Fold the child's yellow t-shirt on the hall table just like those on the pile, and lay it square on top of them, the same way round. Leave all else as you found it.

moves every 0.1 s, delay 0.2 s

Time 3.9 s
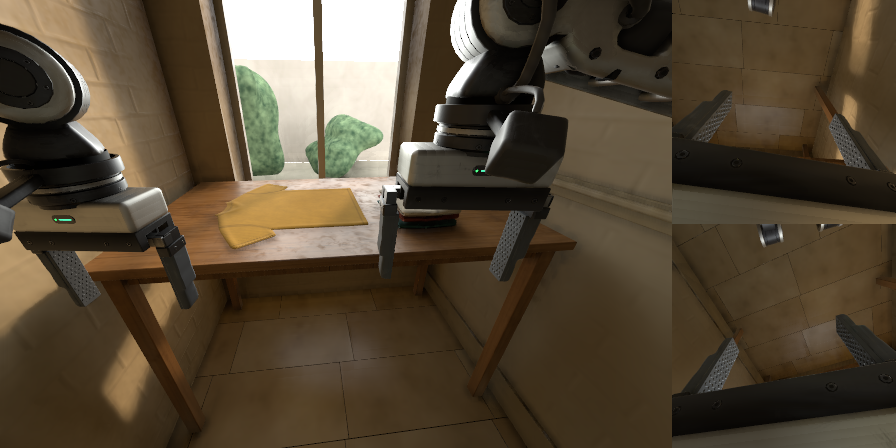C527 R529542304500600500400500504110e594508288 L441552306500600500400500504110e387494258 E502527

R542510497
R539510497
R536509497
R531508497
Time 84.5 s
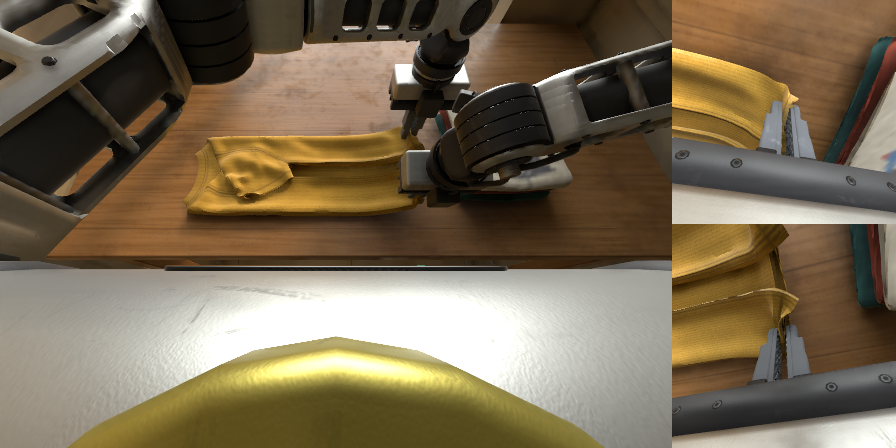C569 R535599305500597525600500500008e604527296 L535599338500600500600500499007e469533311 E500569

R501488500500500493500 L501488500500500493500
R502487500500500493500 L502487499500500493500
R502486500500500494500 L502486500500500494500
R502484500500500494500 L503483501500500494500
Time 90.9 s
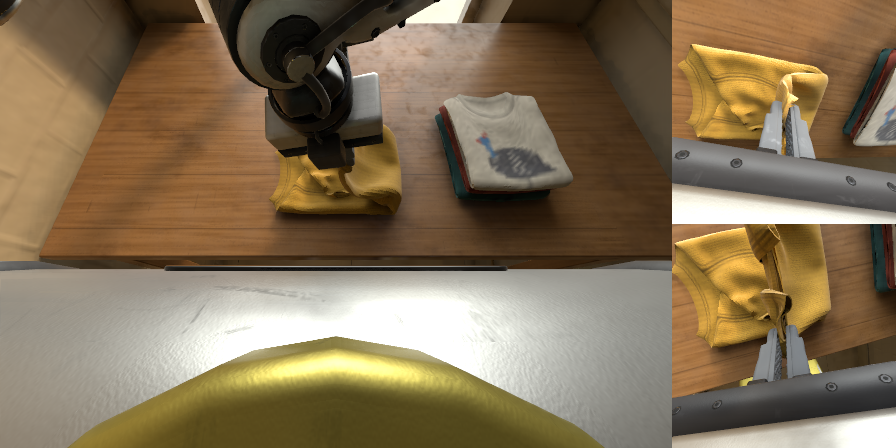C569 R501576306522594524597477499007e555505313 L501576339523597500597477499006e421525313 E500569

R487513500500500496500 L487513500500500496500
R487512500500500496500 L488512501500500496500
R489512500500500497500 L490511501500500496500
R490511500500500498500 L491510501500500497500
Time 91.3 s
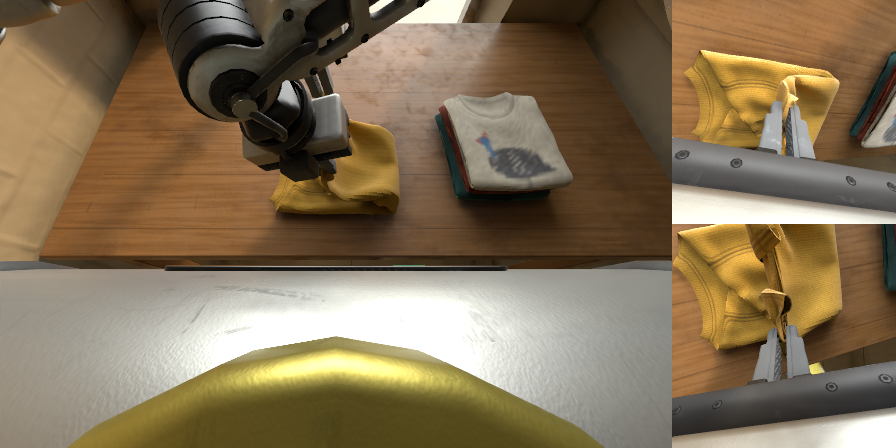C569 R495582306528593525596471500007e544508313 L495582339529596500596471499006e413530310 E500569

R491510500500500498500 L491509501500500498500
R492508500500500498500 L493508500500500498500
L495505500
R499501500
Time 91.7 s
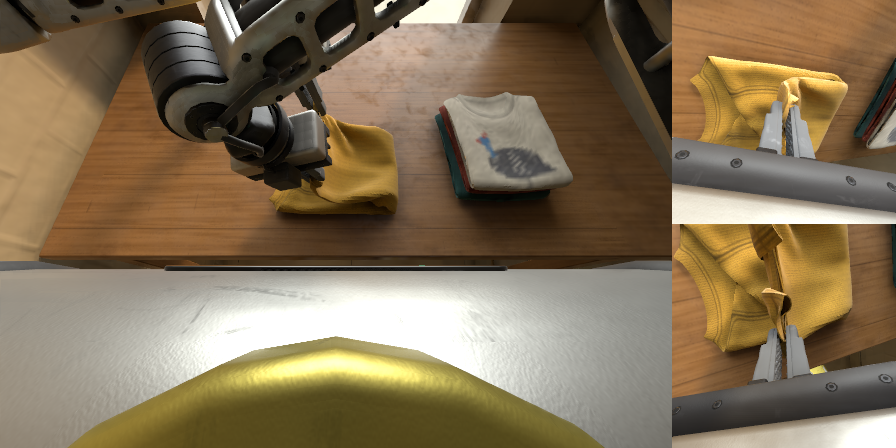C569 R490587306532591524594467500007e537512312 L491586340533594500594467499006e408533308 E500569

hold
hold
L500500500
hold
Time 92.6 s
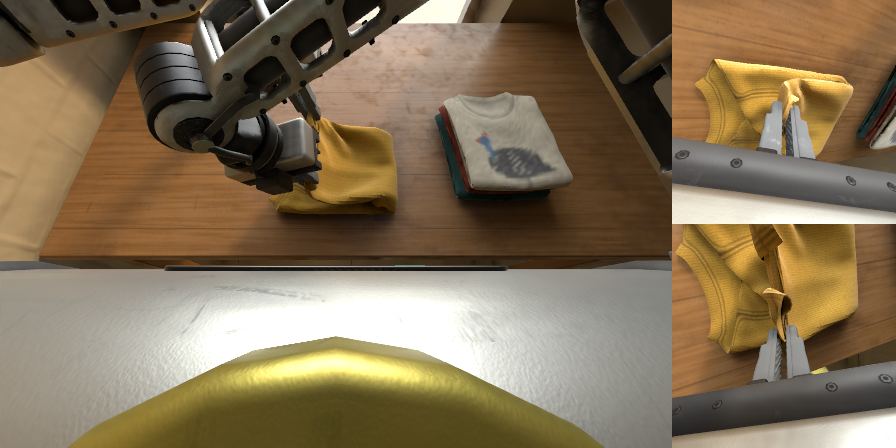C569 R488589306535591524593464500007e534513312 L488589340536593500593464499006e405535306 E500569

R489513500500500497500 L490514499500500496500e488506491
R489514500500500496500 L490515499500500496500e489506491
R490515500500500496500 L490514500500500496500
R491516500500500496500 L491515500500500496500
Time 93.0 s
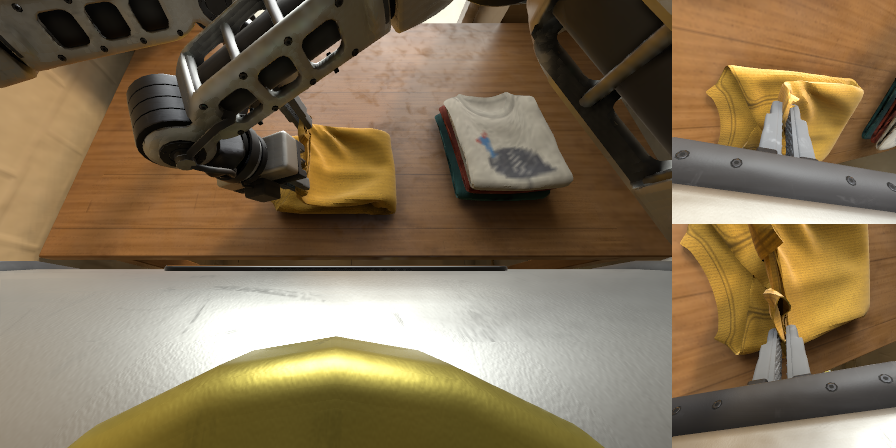C569 R483595306539589524592460500007e527517310 L484594339540591500591460499006e400538303 E500569

R491514500501500496500e489523496 L492514501500500496500
R493512500501500497500e496535499 L493513501500500496500e497506496
R495511499500499497500e500538499 L494511501500500497500e495506494
R497508500e500528498 L496508500500500498500e496506495
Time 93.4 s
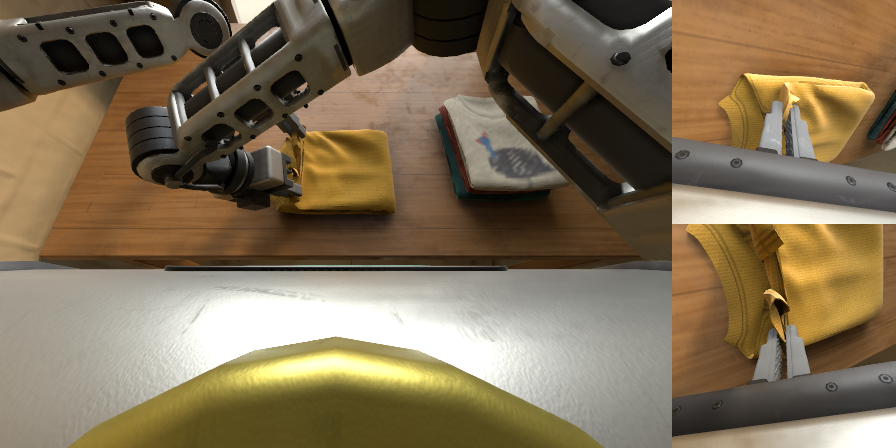C569 R479601306545586525589454499007e520524308 L480600339546589500589454499006e397542299 E500569

R498504500500500499500 L498504500e498502498
hold
hold
hold
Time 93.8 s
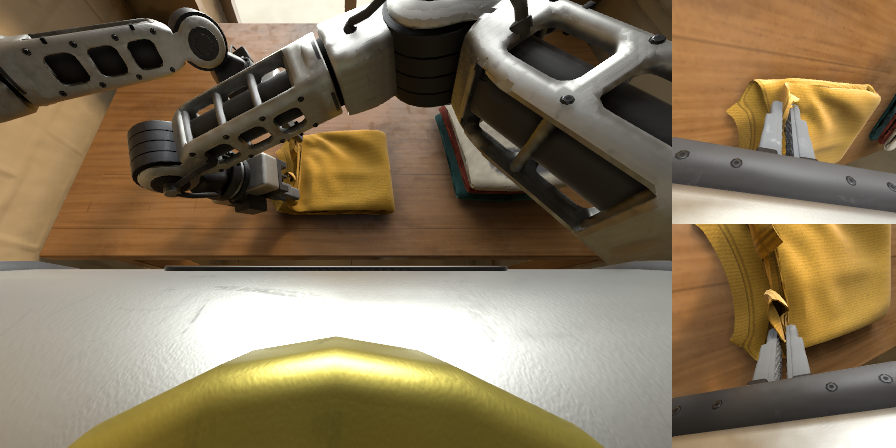C569 R478604306547585524588452500007e520536307 L478603340548588500588452499006e395543297 E500569

hold
R500499500500500507506 L500500500500500506507
R499498500500500514514 L499499500500500513515
R499498500500500517500 L499498500500500517500
R498500500500500517507 L498499500500500518507
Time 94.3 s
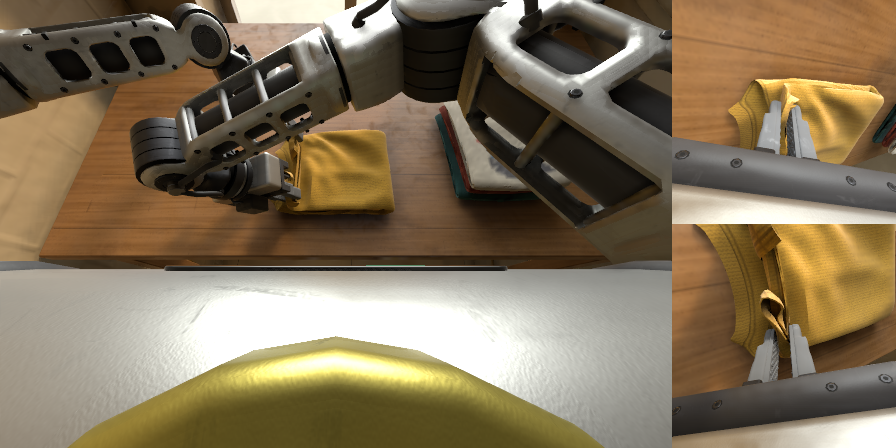C569 R478603306541588525591458500022e522535308 L478603340543590500590457499021e396543298 E500569

R497501500500500517500 L497501500500500518500
R496502500500500517500 L496502500500500517500
R494503500500500517500 L494502500500500517500
R491503500500500517500 L491503500500500517500
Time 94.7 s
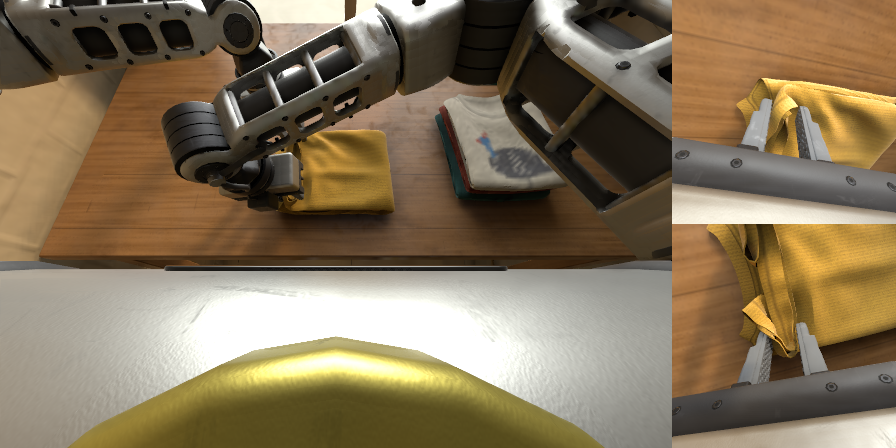C569 R477603306518595525598482500028e533534313 L477603340518598500598482499028e404538305 E500569

R488503500499500516500 L489503500500500516500
R486502500499500516500 L486503500500500516500
R485501500500500515500 L485501500500500515500
R485500500500500514500 L485500500500500514500
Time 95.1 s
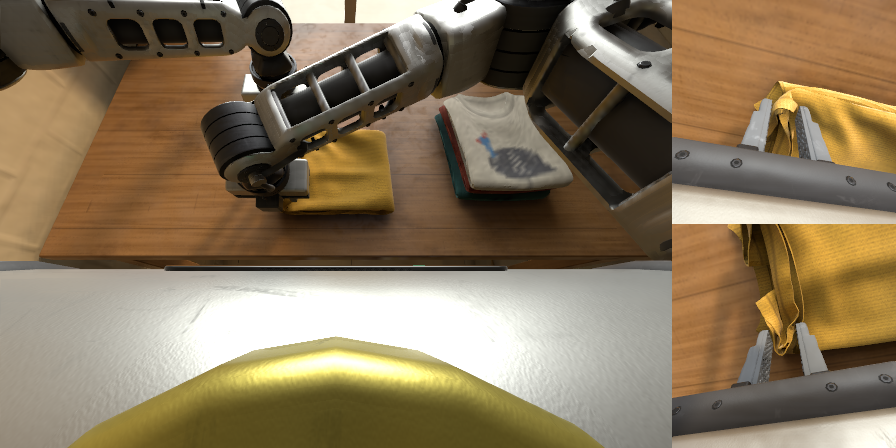C569 R473604306494597524600506500028e543537315 L473604340494600500600506499028e412535309 E500569

R485499501500500511500 L485499500500500511500
R486499500500500509500 L486498500500500509500e504493502
R486496501 L487496500e499493500
R487492501500500501504 L488493499500500501504e491492497
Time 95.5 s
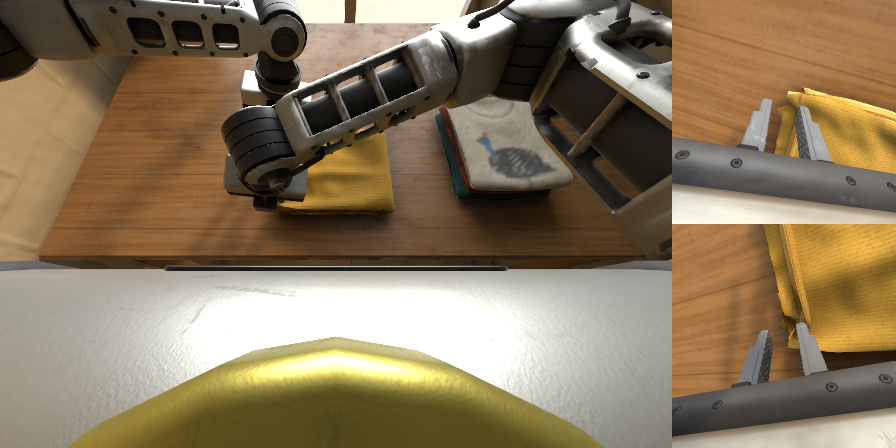C569 R466604306476594525597524500028e547541315 L467604340475597500597525499028e416533311 E500569

R490485500500500497500 L492484499500500497500e487492495
R497478499500500494503 L499476500500500494503e485490494
R507471499500500492500 L510471501500500491500
R518472499500500490505 L519471500500500491505
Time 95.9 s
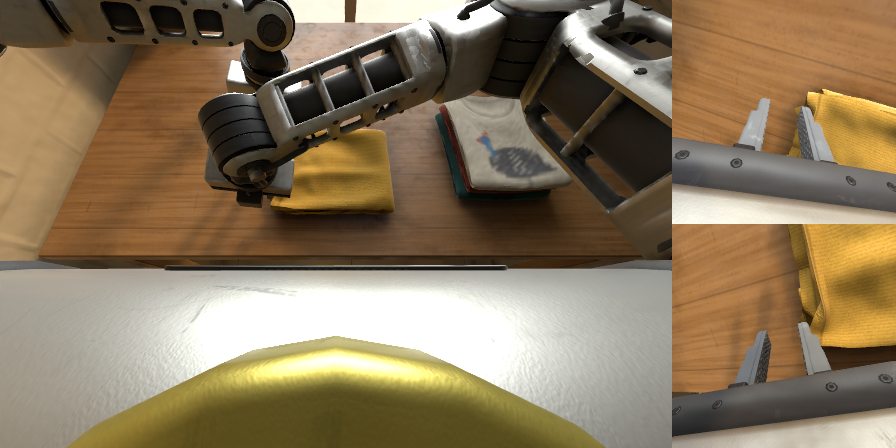C569 R462600306476594525597524500036e544540314 L463599339475597500597525499036e413530310 E500569

R529473500500500491500 L529472500500500491500
R534478500500500492500 L533477500500500492500
R523488501500500495500 L522487500
R508496501 L508496500500500498500
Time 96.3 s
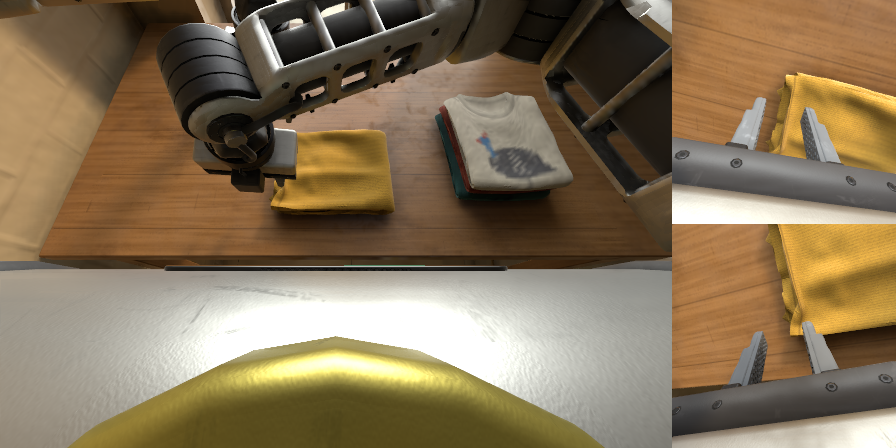C569 R471588306488596525599512500041e544531315 L472587340488599501599512499040e412526310 E500569

hold
R500500500
B500500499
B500500492
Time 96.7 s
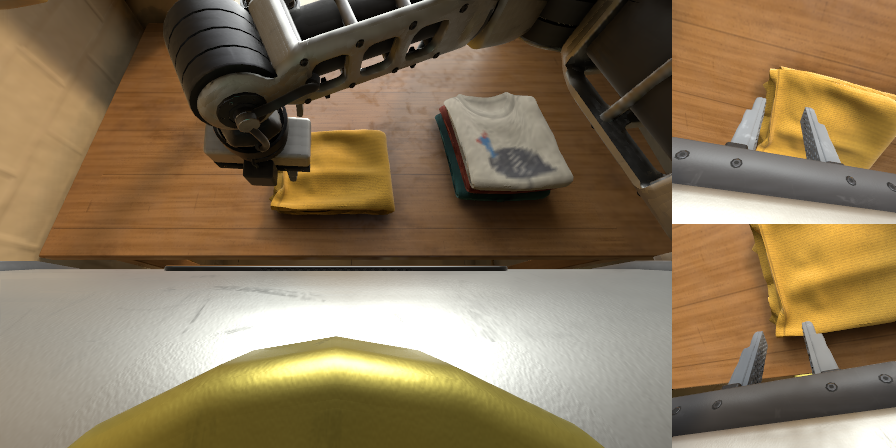C569 R475586306491597525600509500041e548529316 L476585340491600500600509500040e414525311 E500569

B500500480
B500500465
R501500501 L501500500 B500500451
B500500440
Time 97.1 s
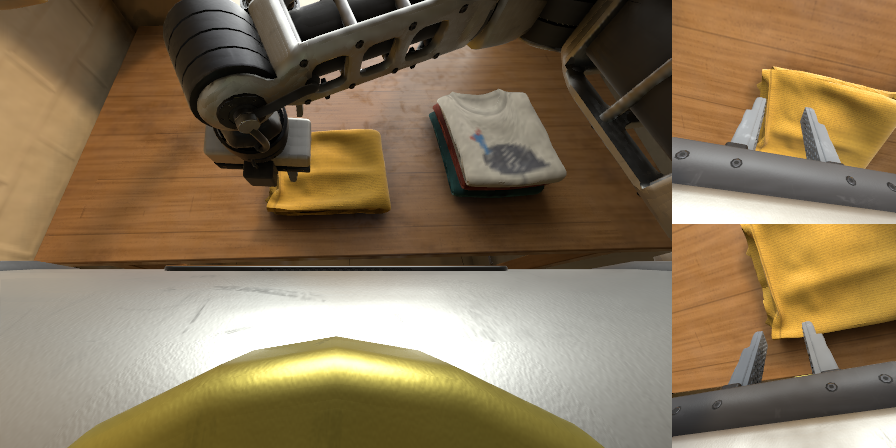C569 R475586306491597525600509500041e547529316 L476585340491600500600509500040e413525310 E500569

R501500500 L501500501 B500500432
L501500501 B500500427
L501500500 B500500426
B500500428
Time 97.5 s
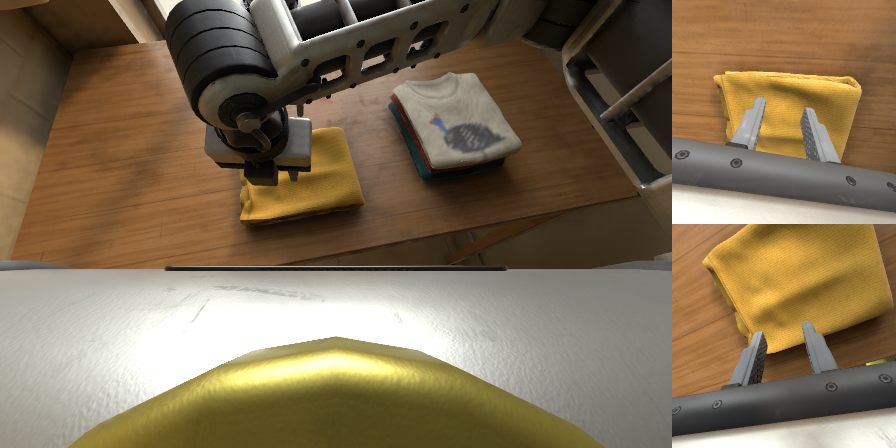C569 R475586306491597525600509500041e546529317 L476585340491600500600509500040e412525309 E500569

B500500433
B500500441
B500500452
B500500465
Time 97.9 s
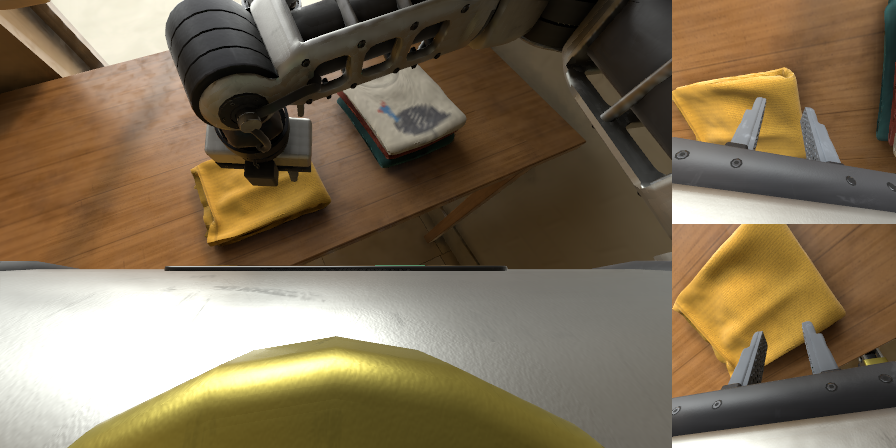C569 R475586306491597525600509500041e546529317 L476585340491600500600509500040e413525309 E500569

L499500500 B500500479
R499500500
L498500500
hold
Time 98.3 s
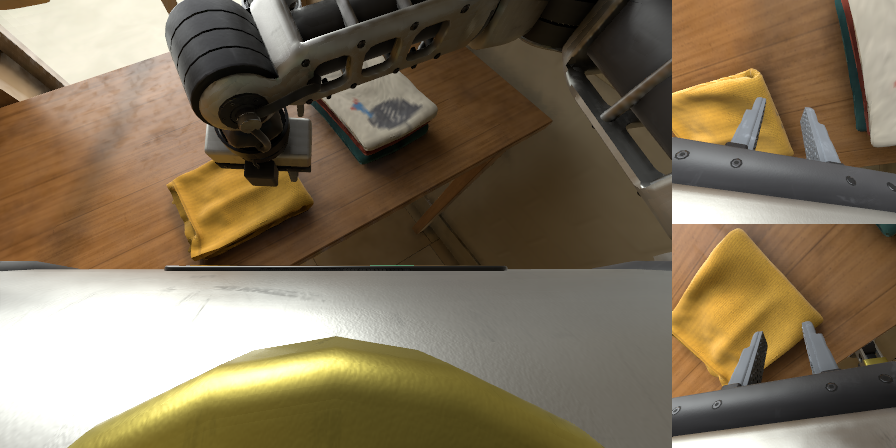C569 R475586306491597525600509500041e548529316 L476585340491600500600509500040e414525311 E500569

hold
hold
R501501500500498500500 L498501500500498500500
R502502501500495499505 L496503499500495499505
R503504501500493499500 L495504498500493499500
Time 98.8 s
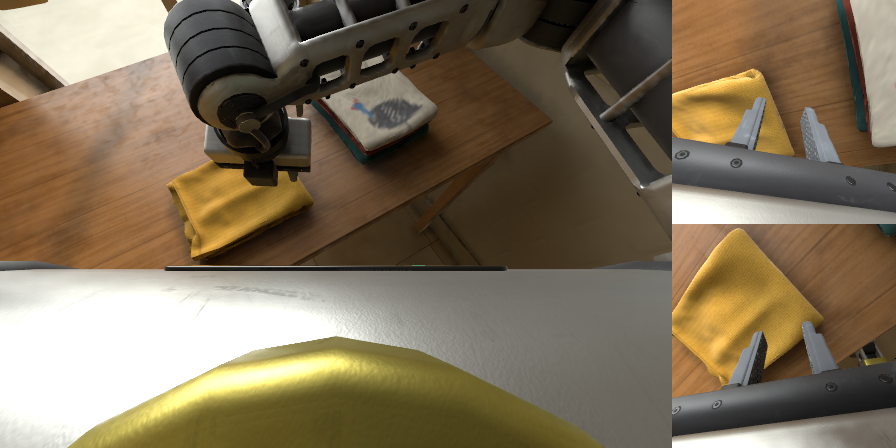C569 R475586306491597525600509500041e548529316 L476585340491600500600509499040e414525311 E500569

R503505501501492499500 L494505498500492499500
R503505501501491498500 L493505498501491498500
R503505501500490498500 L493505498501490498500
R504505501500490498500 L493506498500490498500
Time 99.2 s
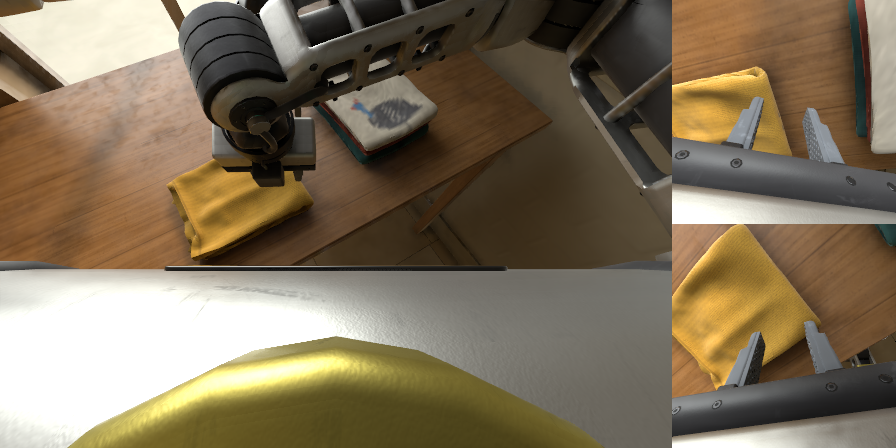C569 R476587307490597524599508509046e549529316 L474587339493600500599507509045e412526310 E500569

R505506501501490498504 L492507498500489498504
R504506501501490498500 L492507498500489498500
R504506501500489499500 L492506498500489499500
R505506501500489499500 L493506498500490499500
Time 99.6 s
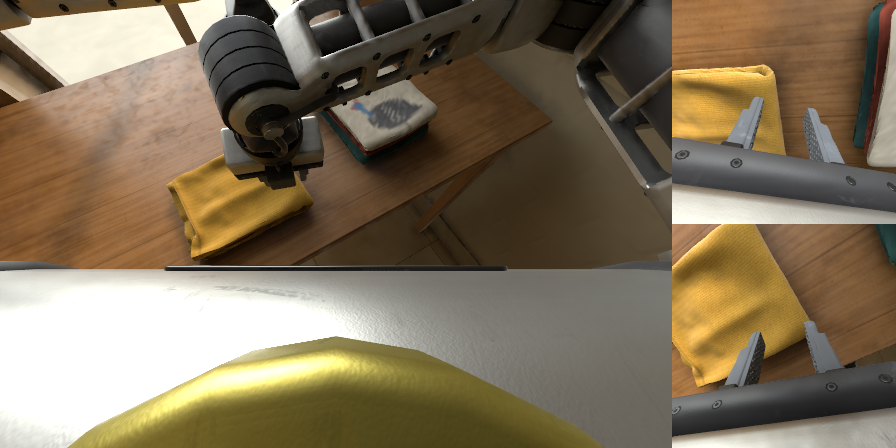C569 R477589307490597524597504524050e551529316 L470589338496600500597504524045e408528308 E500569

R505505501501490498500 L493506498501490498500
R504505501501491498500 L493505498501491498500
R503505501500492499500 L493505498500492499500
R503505501500493499500 L495504498500493499500
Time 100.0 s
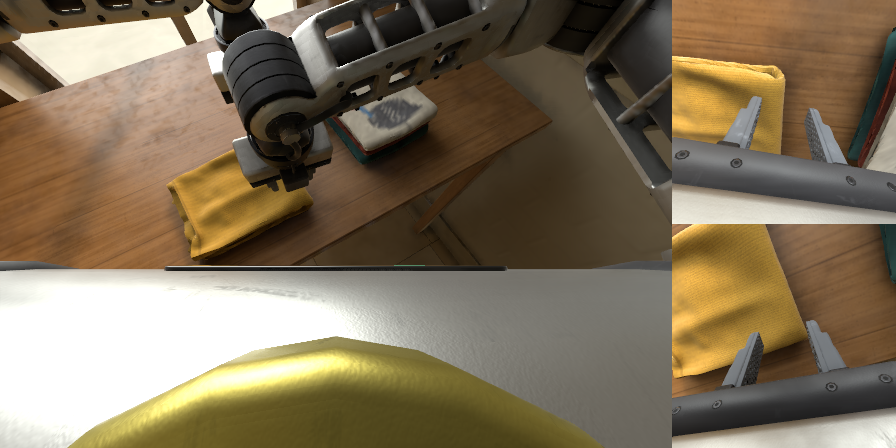C569 R479592307489597523592502539050e554530316 L467592337498600500592502539049e404530306 E500569

R503504501500494499500 L496503499500494499500
L497502500500496499500
R501500500500499500500 L499501500
R500500500
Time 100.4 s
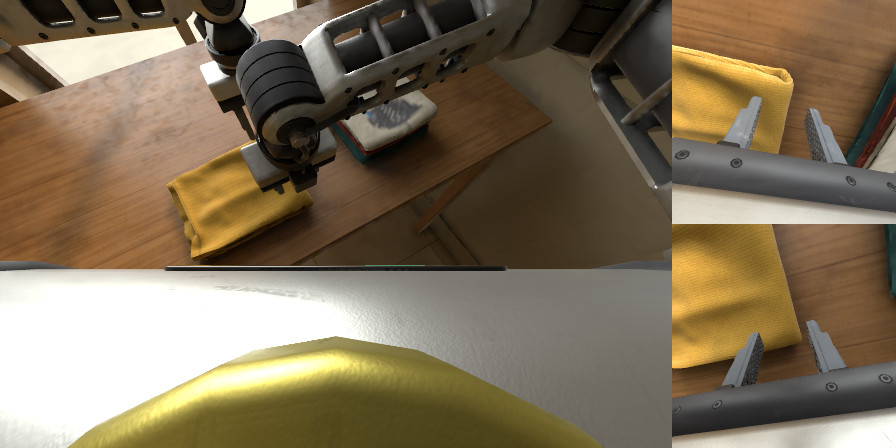C569 R481594308488597522587500549050e556530316 L465594337500600500588500548049e401531304 E500569

hold
hold
R500503499 L500504500
R500507499 L499508500500500501500
R499511500500500501500 L499511500
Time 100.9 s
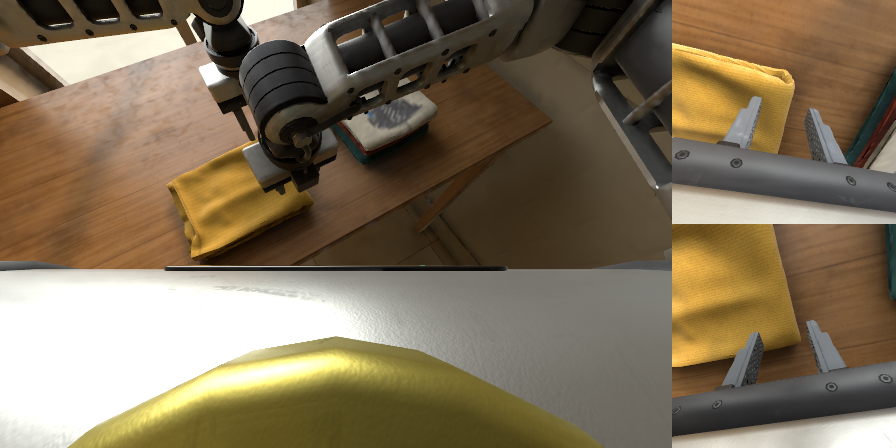C569 R481594308488597522587500549050e556530316 L464594337500600500587500550049e401531304 E500569

R499512500 L499513500499500501500
R500513500499500501500 L499514499499500501500e503501502
R500514500499500501500 L499514499499500501500e503501502
R500514500499500501500 L499513499500500501500e502504501
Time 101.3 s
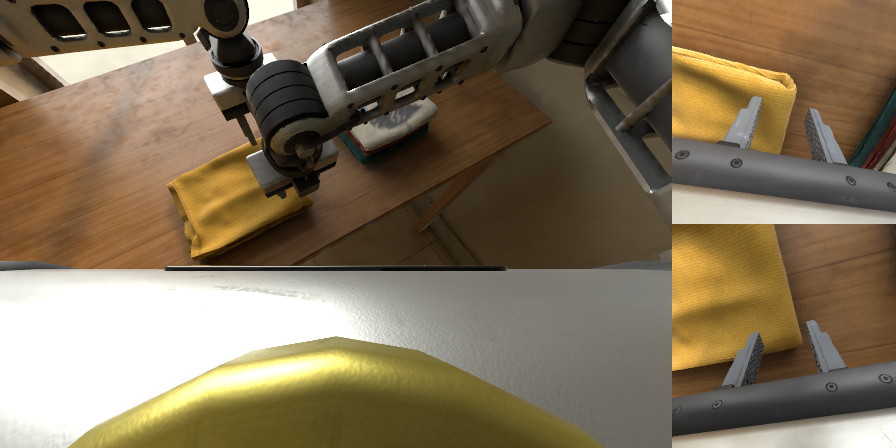C569 R481598308487597522587501549050e556533316 L464598337499600499587501550049e401533304 E500569

R500513500 L499513499500500501500e503507501
R500511500500500501500 L498512499
R500508500 L499510500499500501500
R500504500500500501500 L499506500
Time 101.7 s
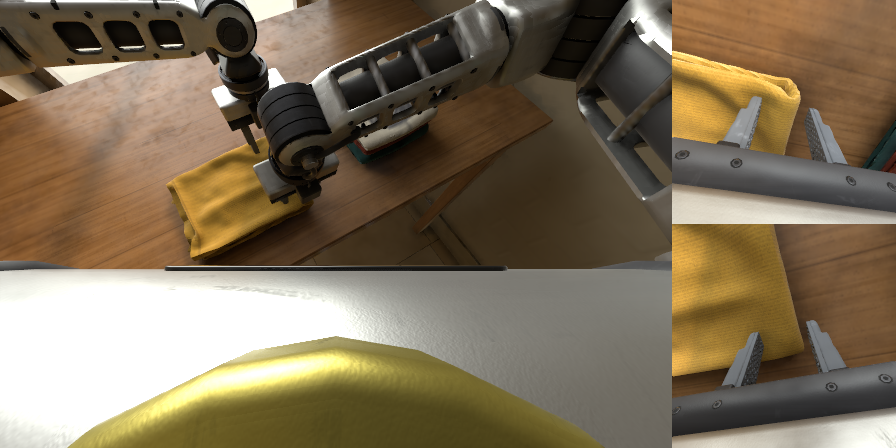C569 R481604308486597520587503549050e557536316 L464604336498600499587503550049e402534304 E500569

hold
hold
hold
hold
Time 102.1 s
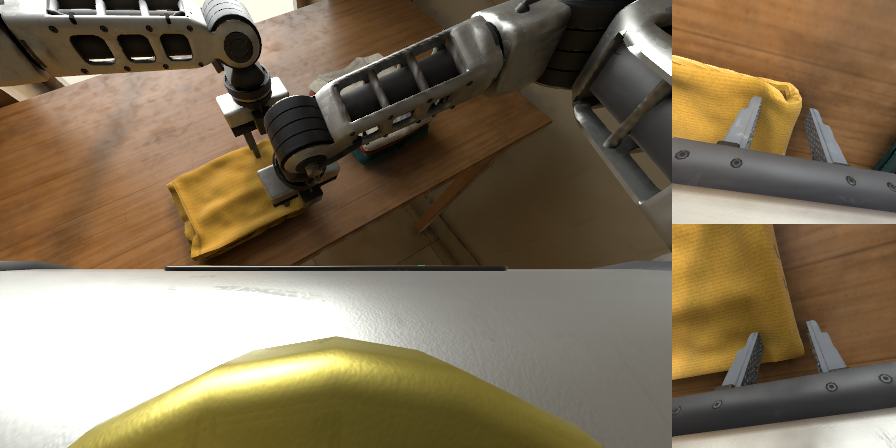C569 R481606308484597520587504549050e557538315 L463607336497600498587504550049e403536305 E500569

R500506500 L500505500
R500511500 L500510499
L501508499
R500504500 L501504500
hold
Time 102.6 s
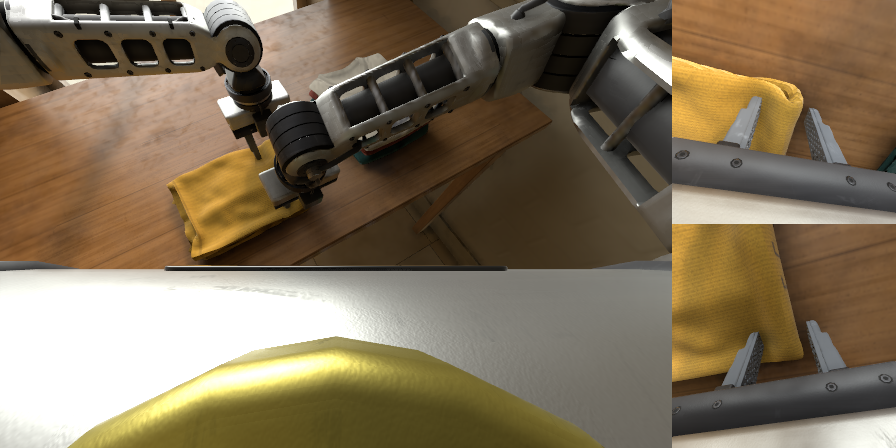C569 R480608308484597520587504549049e557539315 L463609336496600498587504550049e403537305 E500569

hold
hold
R500503500500500499494 L500504499500500499494
R500503500500500498488 L499504499501500499488
L499504500501500498500
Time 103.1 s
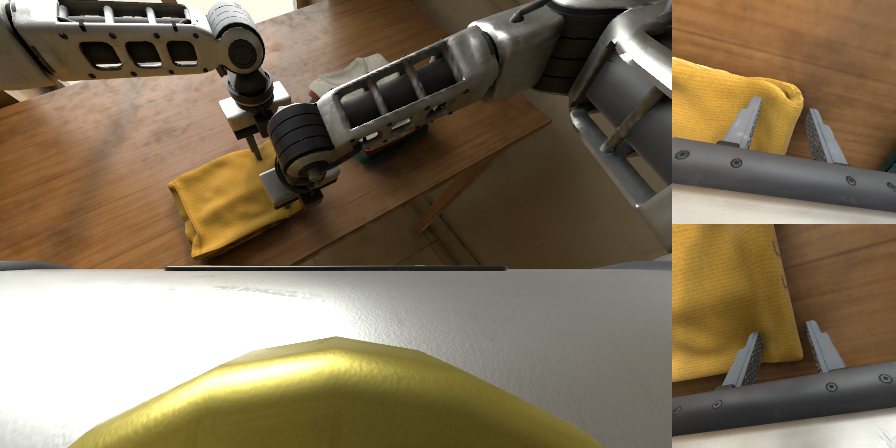C569 R480608308484597520587505549049e557539315 L463609336496600498587505549050e404537305 E500569

R501504501500500498494 L499504500500500498493
R500504500
R500503500501500498493 L500504500501500499493
L499504500501500498500
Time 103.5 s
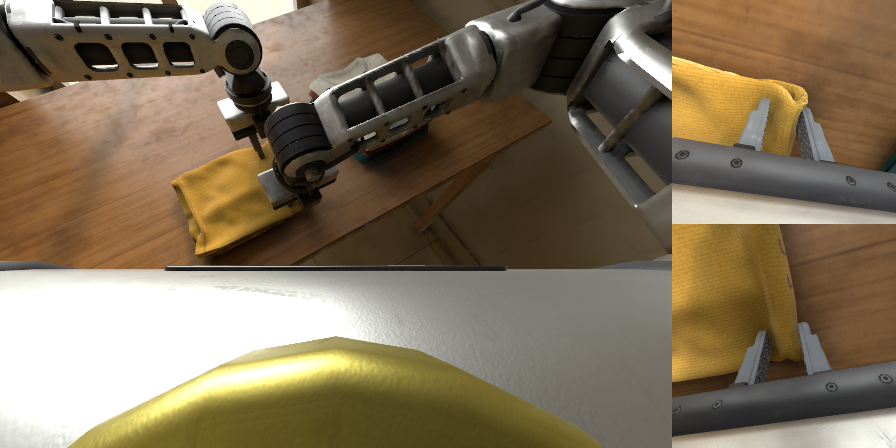C569 R480608308484597520587504550032e556539315 L463608336497600498587504549032e403537305 E500569

R500504500501500498492 L499504500500500498492
L499504500500500499500
R501504501500501499494 L500504500500500499493
R500504501500501499500 L499504500
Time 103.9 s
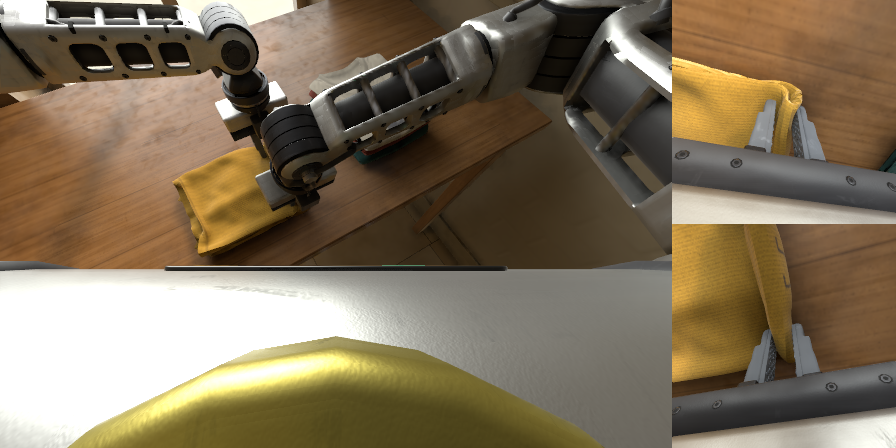C569 R479608307485597521587503550019e555539316 L463608336498600499587502549020e402537304 E500569

R500504500500500498492 L499505500501500499492
L499504500501500499500
R500504499500500499495 L499504500500500499495
R499504499500500499495 L499504500500500499495
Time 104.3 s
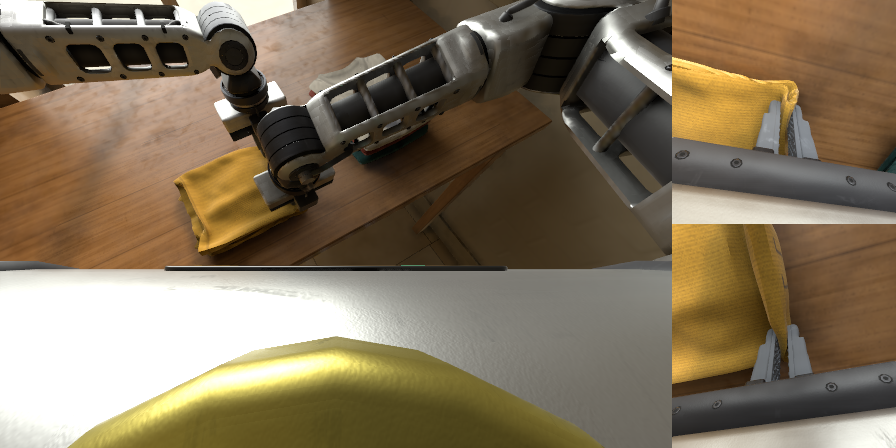C569 R479608307486597521587502549010e554539316 L462608336499600499587501549010e401537303 E500569

L498504500
R499504499500500499500
hold
hold
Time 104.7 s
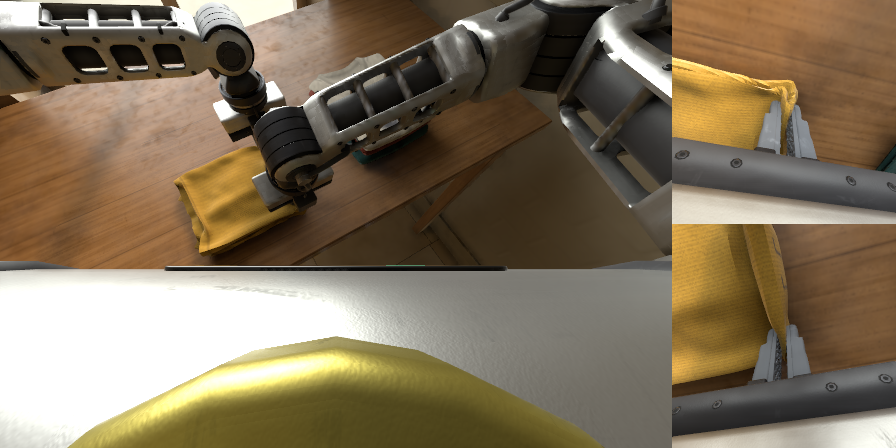C569 R479608307487597522587501549008e553539316 L462608336500600500587500549008e400537303 E500569

hold
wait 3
R499499498 L497499500
R498493498 L496493499
R497486497 L496486499
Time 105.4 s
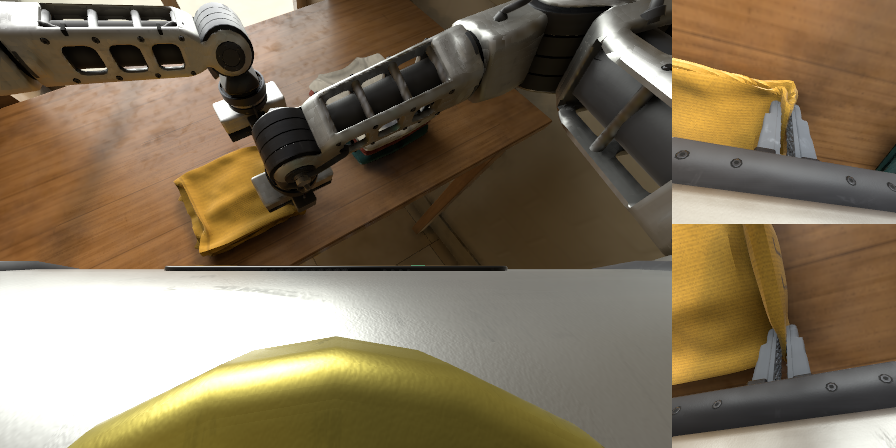C569 R479608307487597522587500549008e553539315 L462608336500600500587500549008e400537303 E500569

R496481497 L496481498
R496479498 L497479498
R497479498e496485501 L497479498
R497479498 L497479499
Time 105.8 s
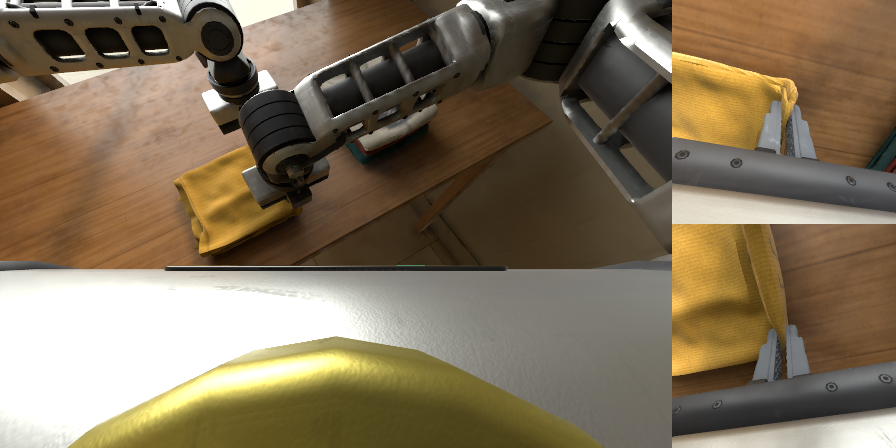C569 R478601306487597522587500549007e552536316 L461602335500600500587500549008e398535302 E500569

R497480498 L497480499
R497483499 L498482499
R498487499 L498486499
R499493500 L499492499
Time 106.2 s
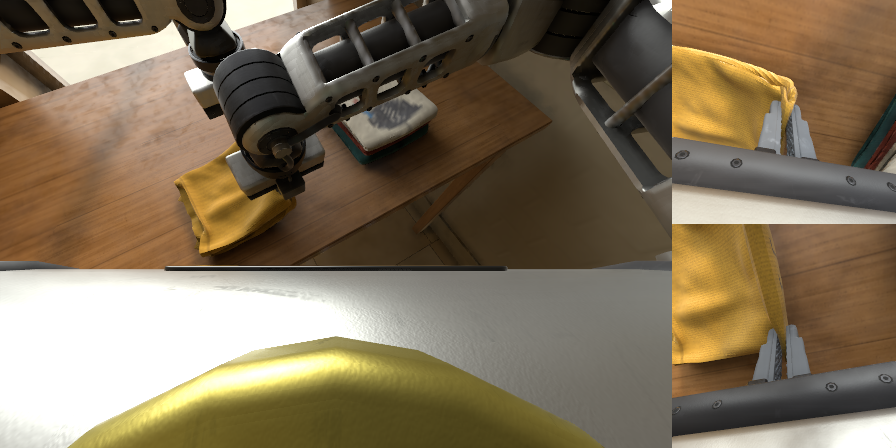C569 R476593305488597522587500549007e551531316 L460593334500600500587500549008e396531300 E500569

R500498500
hold
hold
R498494499 L499495500
R496488498 L497488500
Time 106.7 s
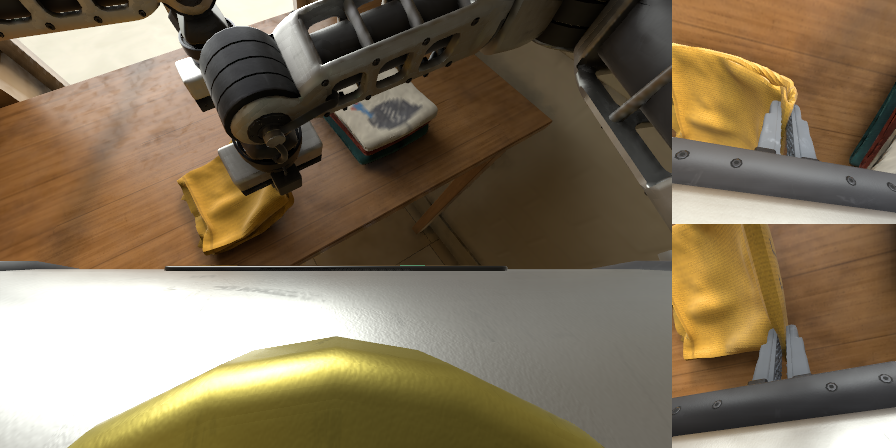C569 R476590305488597522587500549007e551529316 L459590334500600500587500549008e396529300 E500569

R495484498e497496501 L496484499e496489497
R496483498 L496483498
R496481498e495486499 L496481499
R495479498e495485499 L495480499
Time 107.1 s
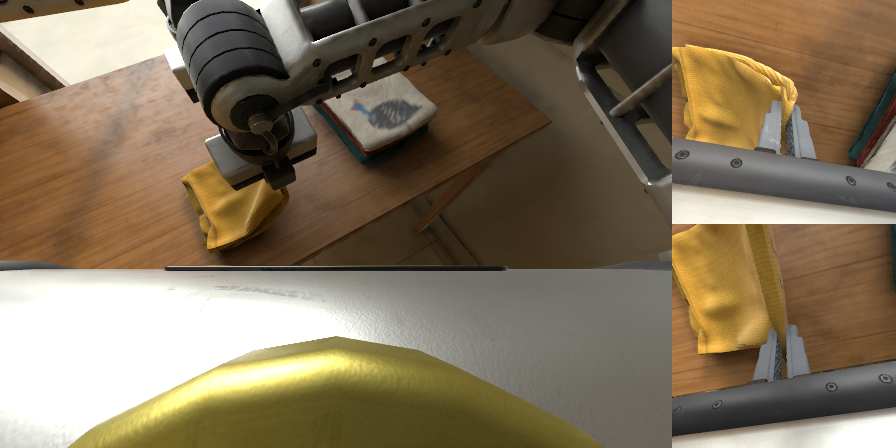C569 R474585304488597522587500549007e550528316 L458585333500600500587500549008e395527299 E500569

R495478498e496487499 L495478499
R496478500 L496477500
R498478501 L497477501
R499476502 L497475502
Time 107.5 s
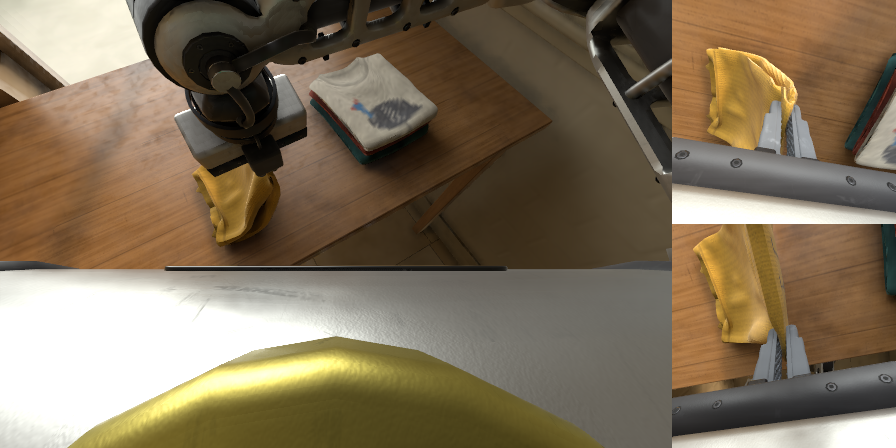C569 R473576304488597522587500549007e548522316 L456576333500600500587500549008e393523298 E500569

R499475503 L498474502
R499474504500499500500 L499473503500499500500
R499473504500498500500 L499473503500498500500
R500472505500498500500 L498472503500498500500e502486499
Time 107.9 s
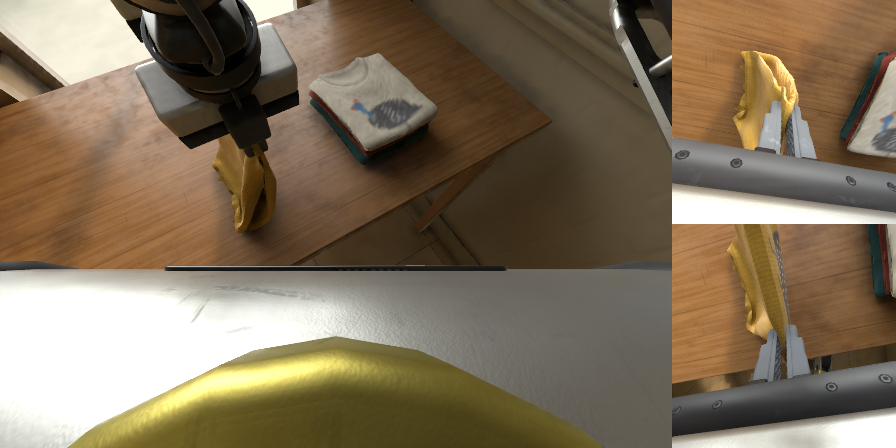C569 R472565305488597522587500549007e547517315 L455565334500600500587500550008e393519297 E500569

R501472507500498500500 L497473504500498500500e503485499
R501474508500497500500 L498475506500497500500
R502476508500496499500 L499477506500496500500
R503477509500496499500 L500477507500495500500
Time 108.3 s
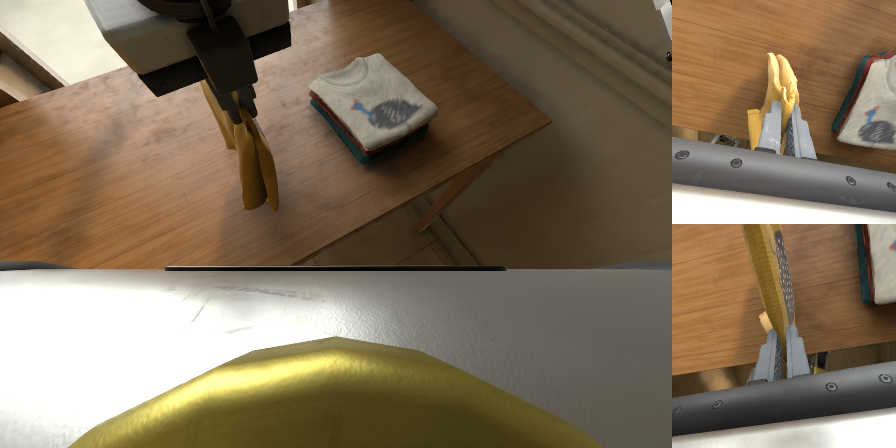C569 R472553307487597521585500552007e548511314 L454553335500600500585500552008e394513297 E500569

R505478511501494500500 L501477509500494500500
R508480514501493500500 L502478510501493500500
R511481516501491499500 L503480511501491499500e508485501
R513482517501490499500 L503483511501490499500e508481499
